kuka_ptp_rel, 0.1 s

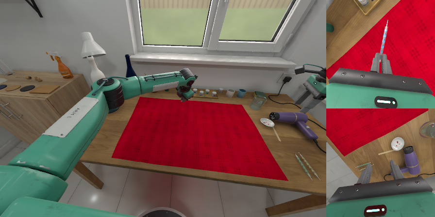R joints 111 66 -101 79 97 -99 -61, 606 -547 978, 0 0 -100, 96 -27 0, 50. L joints 89 4 -94 61 74 -73 10, 771 -45 842, 36 -3 -93, -71 -65 -25, 7. Torso joints 510. Camera 139 8 1308, 74 10 -66, 13 -99 0

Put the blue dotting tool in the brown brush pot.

R: PTP_REL {A1 -0.06, A2 0.03, A3 -0.01, A4 0.03, A5 -0.01, A6 0.08, A7 0.00}
L: PTP_REL {A1 0.42, A2 0.81, A3 -0.52, A4 0.92, A5 -0.71, A6 0.70, A7 -3.28}
L: GRIP(0.0)
